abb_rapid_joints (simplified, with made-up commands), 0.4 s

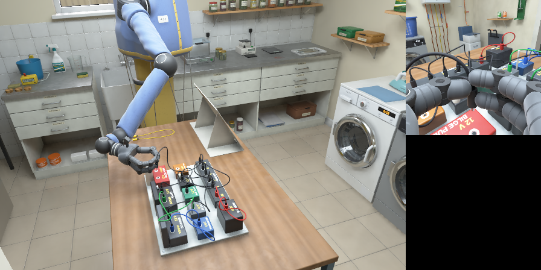R joints 69 7 125 67 -40 -109 6, 897 -628 148, 85 50 -15, 49 -86 -12, 0, tips 0 -14 160, 15 4 160, -15 13 161. Torso joints 946. Base. Camera 1839 -1128 871, -68 55 -50, 64 77 -3
MoveAbsJ [68.5,7.0,124.7,67.3,-39.7,-108.5,6.5], v10, fine, tool0;
g_MoveTo 0.1;
Set_thumb [0.0,-14.2,159.5];
Set_index [15.2,3.6,160.0];
Set_middle [-15.2,13.1,161.0];
Set_torso [946.5];
Set_base [0.0,0.0,0.0];

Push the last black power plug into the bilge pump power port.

MoveAbsJ [65.4,7.7,124.6,63.3,-39.2,-105.9,5.3], v100, fine, tool0;
g_MoveTo 0.0;
Set_thumb [0.0,-2.4,152.4];
Set_index [15.2,-4.4,155.0];
Set_middle [-15.2,2.2,155.8];
